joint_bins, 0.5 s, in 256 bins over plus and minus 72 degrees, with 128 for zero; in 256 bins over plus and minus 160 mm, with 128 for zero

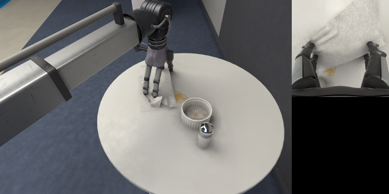R joints -49 202 198 0 -91 -16, 621 662 14, -1 -2 -100, 42 91 -2, 126, tips 18 -74 146, 18 76 146, -18 75 146, -18 -74 147. Torso joints 680. Camera 629 147 492, -9 67 -74, 99 2 -10

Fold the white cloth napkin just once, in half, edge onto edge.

128 127 127 128 128 128 255 128 128 128 128 129 127 128 128 128 128 128 128 158
